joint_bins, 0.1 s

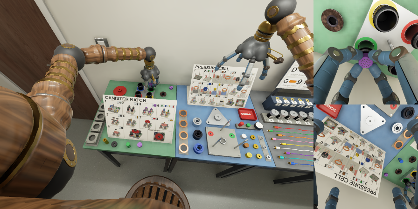R joints 35 74 -63 90 72 -116 -43, 750 -215 1236, 0 0 -100, 0 100 0, 195, tips 0 -110 179, 109 0 179, 0 109 179, -109 0 179. L joints 41 80 -109 78 79 -67 32, 791 294 943, 8 3 -100, -98 17 -8, 24, tips 0 21 179, 21 0 179, 1 -23 178, -23 0 178. Torso joints 486. Base. Camera 107 22 1720, 54 18 -82, 31 -95 0

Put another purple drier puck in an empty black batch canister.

128 128 128 128 128 128 128 255 128 128 128 128 128 128 128 128 128 128 128 128 128 128 128 127 128 128 127 12 128 128 128 128 128 128 128 128 128 128 128 128 128 128 128 128
